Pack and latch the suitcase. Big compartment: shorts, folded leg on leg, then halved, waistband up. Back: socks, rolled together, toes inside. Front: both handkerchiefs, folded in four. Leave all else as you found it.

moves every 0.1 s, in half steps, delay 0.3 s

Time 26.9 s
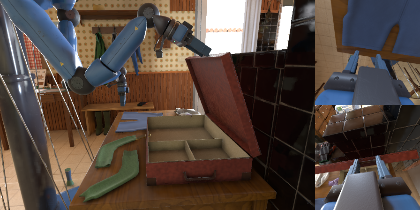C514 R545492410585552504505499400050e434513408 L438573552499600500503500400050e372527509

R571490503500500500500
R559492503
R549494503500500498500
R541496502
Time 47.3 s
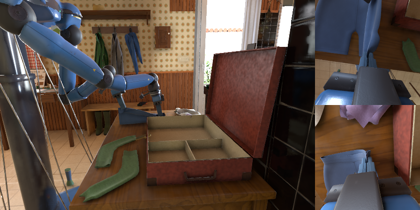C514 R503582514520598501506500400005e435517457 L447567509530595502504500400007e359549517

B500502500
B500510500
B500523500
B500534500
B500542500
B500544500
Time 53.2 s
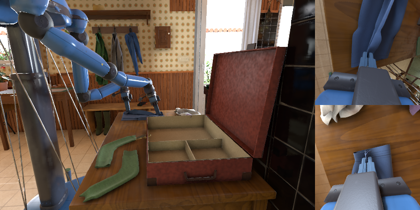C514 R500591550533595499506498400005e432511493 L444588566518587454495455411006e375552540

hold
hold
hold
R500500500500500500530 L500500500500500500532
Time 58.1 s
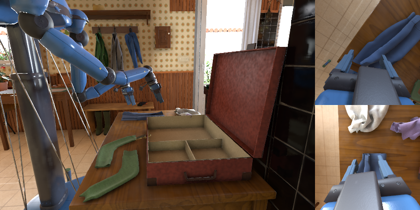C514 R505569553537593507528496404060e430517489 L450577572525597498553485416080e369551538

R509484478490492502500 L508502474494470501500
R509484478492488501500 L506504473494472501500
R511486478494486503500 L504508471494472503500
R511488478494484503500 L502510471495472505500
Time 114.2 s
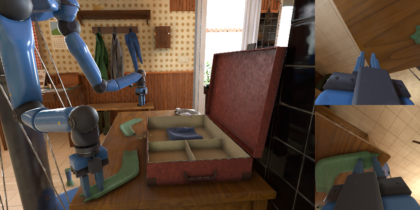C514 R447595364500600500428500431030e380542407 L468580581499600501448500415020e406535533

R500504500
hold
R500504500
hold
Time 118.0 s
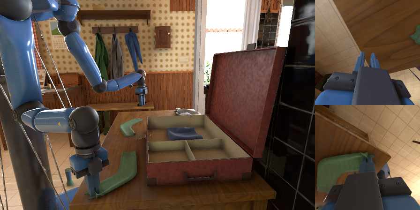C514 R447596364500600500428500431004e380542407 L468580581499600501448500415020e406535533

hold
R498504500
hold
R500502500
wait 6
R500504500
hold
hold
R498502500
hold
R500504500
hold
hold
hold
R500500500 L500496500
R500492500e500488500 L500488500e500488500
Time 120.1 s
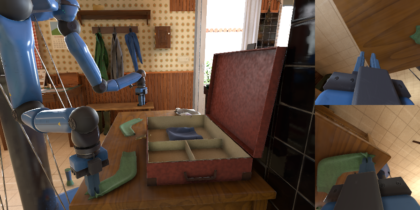C514 R447596364500600500428500431004e380542407 L468580581499600501448500415020e406535533

R500478500e500474500 L500476500e500474500
R500464500e500462500 L500464500e500462500
R498454500e500458500 L500454500e500458502
R498446500e500458500 L500446500e502456502
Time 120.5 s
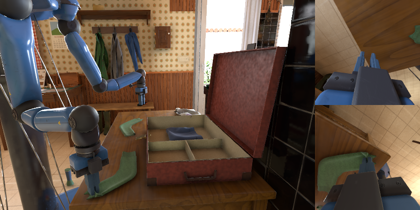C514 R447594364500600500428500431004e380541407 L468578581499600501448500415020e406534533

R500452500e500458500 L500452500e500458502
R500456498e500458500 L500456500e500458500
R500458500e500458500 L500458500e500458500
R500458500e500458500 L498458500e500458500
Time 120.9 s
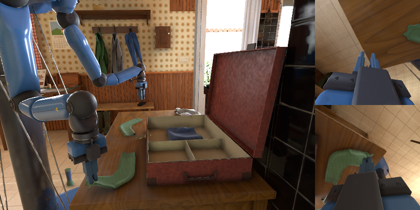C514 R447583364500600500428500431004e380532407 L469568581499600501448500415020e407526533

R500460500e500458500 L498458500e500458500
R500460500e500458500 L500458500e500458500
R500460500e500458500 L500460500e500458500
R500458500e500458500 L500460500e500458500
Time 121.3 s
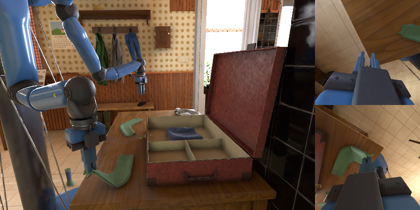C514 R447574364500600500428500431004e380523407 L468558581499600501448500415020e407516533

R500456500e500458500 L500458500e500458500
R500458500e500458500 L500460500e500458500
R500460500e500458500 L500460500e500458500
R500462500e500458500 L498460498e500458500
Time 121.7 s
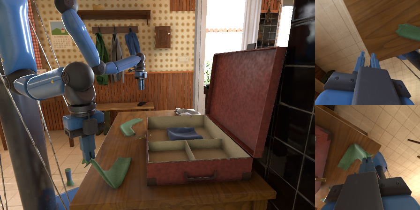C514 R447565364500600500428500431004e380514407 L468549581499600501448500415020e407507533

R500468500e498458500 L500466500e498460498
R500478500e498468500 L500478500e498470500
hold
hold
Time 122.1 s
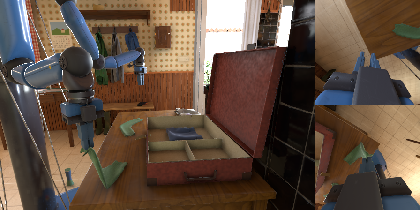C514 R447556364500600500428500431004e380504407 L468540581499600501448500415020e407498533

hold
hold
hold
hold
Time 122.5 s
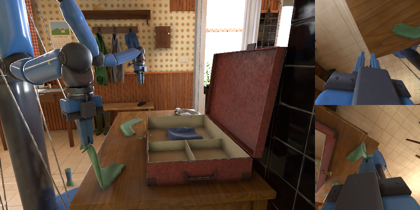C514 R447555364500600500428500431004e380500407 L468539581499600501448500415020e406494533

R502486516499494496500
R509474535499486492500
R514464552496478488500
R518458564496474486500
R519456568498472484500
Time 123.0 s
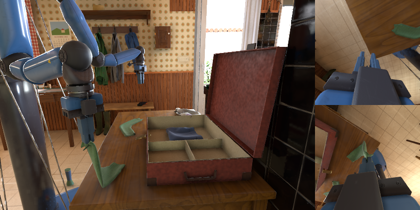C514 R447553366502600499430501428004e379500407 L468539581499600501448500415020e406494533

R519456568498472484500
R521454568498472484500
R520454566498472486500
R519460560498472488500
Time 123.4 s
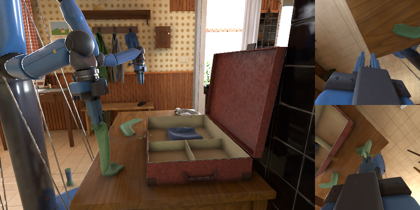C514 R451544380513599498446505416004e371499409 L468539581499600501448500415020e406494533

R518468554496470488500
R513478545495470491500
R509486535495470495500
R509492529495468497500
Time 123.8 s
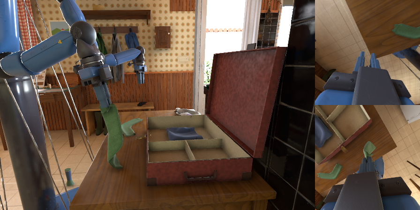C514 R456535394523597499466507406004e366499407 L468539581499600501448500415020e406494533

R508492527493468497500
R506492527493470497500
R507492529495470497500
R507492529495470497500
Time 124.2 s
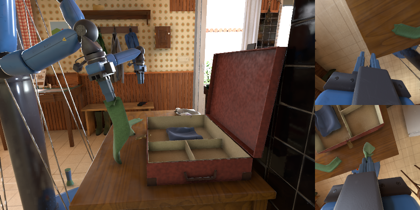C514 R458532402527596501490504401004e366498405 L468539581499600501448500415020e406494533

R507492529493468497500
R507492529493468495500
R507492529493470495500
R507494529493470497500
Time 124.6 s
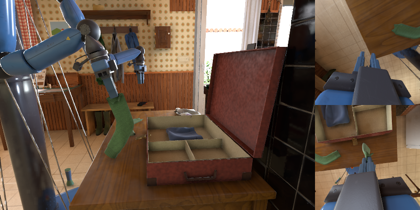C514 R459530408529596503513499401004e366499403 L468539581499600501448500415020e406494533

R509492529495470497500
R507492529495468497500
R507492529493468497500
R507492529493470497500
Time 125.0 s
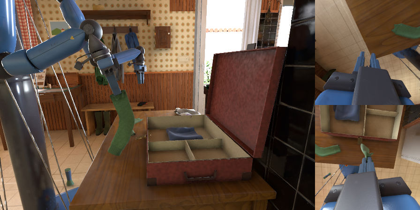C514 R461528415531595505536493407004e368499402 L468539581499600501448500415020e406494533

R507492529493470497500
R507492529493470497500
R507492531493468497500
R507492531493468497500
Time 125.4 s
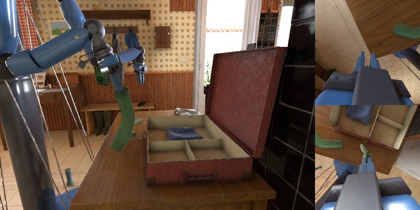C514 R463527422532594508556488418004e370499401 L468539581499600501448500415020e406494533

R506492527495472497500
R504494516497482496500
hold
R500498500500500500500
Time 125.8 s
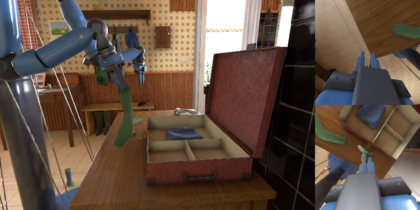C514 R464525429532594510574482435004e374500401 L468539581499600501448500415020e406494533

hold
hold
hold
R500500514498486498500
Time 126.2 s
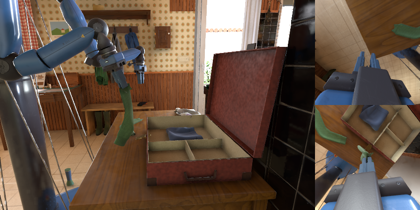C514 R465524430533594511576481439004e375500401 L468539581499600501448500415020e406494533

R500498526493474497500
R501498530491470497500
R502500528491470497500
R502500528494468499500
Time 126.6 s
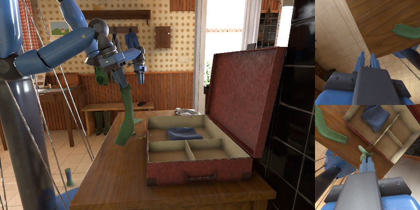C514 R465525432532594512580479444004e375500401 L468539581499600501448500415020e406494533

R501500530494468499500
R501498530493470497500
R500498528491470497500
R500500528491470497500
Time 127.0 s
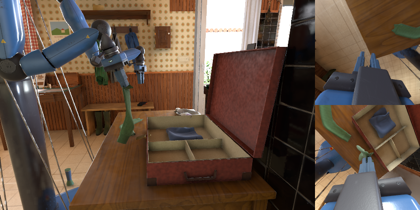C514 R465524439531594514591475466004e378500401 L468539581499600501448500415020e406494533

R499500531493470497500
R501500530493468497500
R500500528493468497500
R500500526493470497500
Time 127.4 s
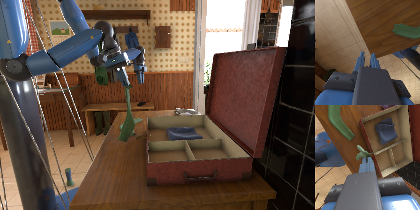C514 R465524445530594515595472489004e381500402 L468539581499600501448500415020e406494533

R498498529491470497500
R500498528491470497500
R500498528494470499500
R500500528494470499500
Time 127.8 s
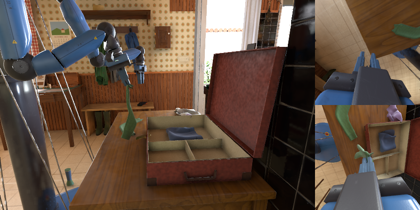C514 R465524452528594517594469514004e384500404 L468539581499600501448500415020e406494533

R500500528493468497500
R502500526493468497500
R502500524493470497500
R500502524493470497500
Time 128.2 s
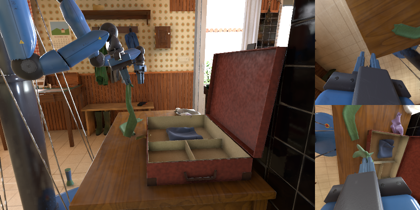C514 R465524458526595518588470537004e388500406 L468539581499600501448500415020e406494533

R500502524493470497500
R502500524493470497500
R499502522494468499500
R499502522494468499500
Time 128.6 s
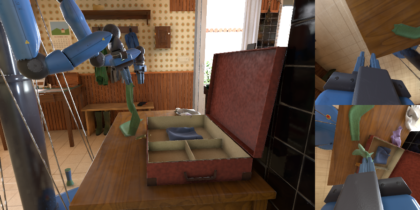C514 R465525464524595518576470558004e391500409 L468539581499600501448500415020e406494533

R501502522495470497500
R501502518495476497500
R500500512498484498500
R499500506
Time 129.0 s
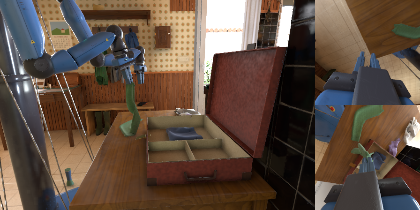C514 R465525469521596519559472576004e394500412 L468539581499600501448500415020e406494533

R500500502500498500500
hold
hold
hold
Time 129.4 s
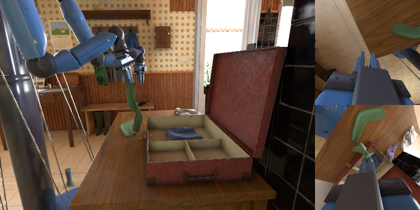C514 R465526472520596520551473582004e395499413 L468539581499600501448500415020e406494533

hold
hold
hold
hold
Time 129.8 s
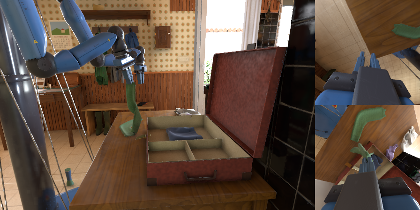C514 R465526472520596519551473582004e395499413 L468539581499600501448500415020e406494533

hold
hold
hold
hold
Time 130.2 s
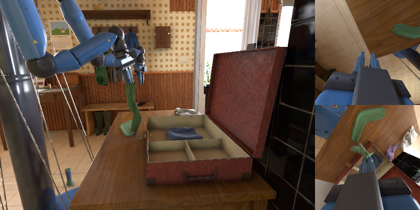C514 R465526472520596519551473582004e395499413 L468539581499600501448500415020e406494533

hold
hold
hold
hold
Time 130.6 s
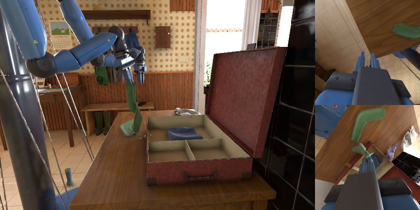C514 R465526472520596519551473582004e395499413 L468539581499600501448500415020e406494533

hold
hold
hold
hold
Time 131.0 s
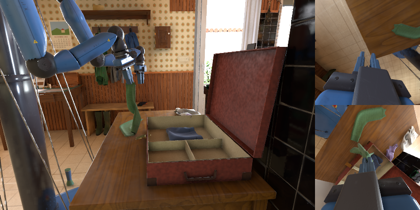C514 R465526472520596519551473582004e395499413 L468539581499600501448500415020e406494533

hold
hold
hold
hold
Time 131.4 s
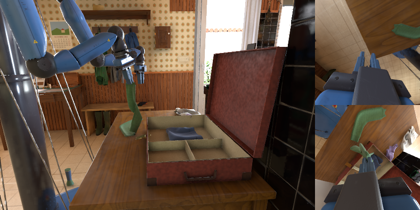C514 R465526472520596519551473582004e395499413 L468539581499600501448500415020e406494533

hold
hold
hold
hold
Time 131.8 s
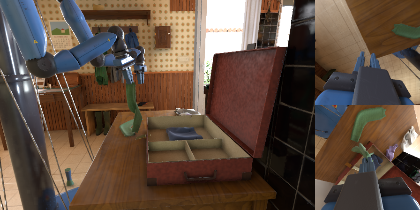C514 R465526472520596519551473582004e395499413 L468539581499600501448500415020e406494533

hold
hold
hold
hold
